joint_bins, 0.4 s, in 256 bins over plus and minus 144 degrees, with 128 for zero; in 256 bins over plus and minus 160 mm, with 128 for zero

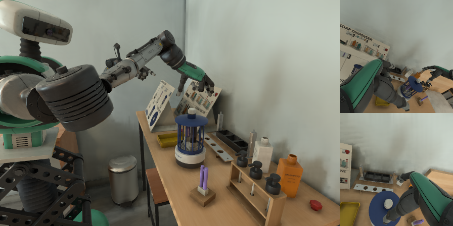R joints 105 65 -77 106 67 -78 76, 585 -266 308, 21 28 -94, 88 -48 5, 96, tips 15 -12 123, 23 106 124, 6 106 125, -10 41 67, -21 39 60. L joints 46 44 -18 128 -113 59 -99, 487 50 351, 5 -93 -37, -100 -5 -2, 72, tips 15 12 123, 15 -105 124, 6 -44 74, -10 -40 67, -21 -39 60. Torso joints 230. Camera 211 -812 442, 42 85 -31, 90 -44 0

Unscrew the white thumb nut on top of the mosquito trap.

129 128 126 128 129 127 129 255 128 128 128 128 128 128 128 128 128 128 128 128 128 128 128 128 128 128 128 128 128 128 190 128 128 128 128 128 128 128 128 128 128 128 128 128 128 128 128
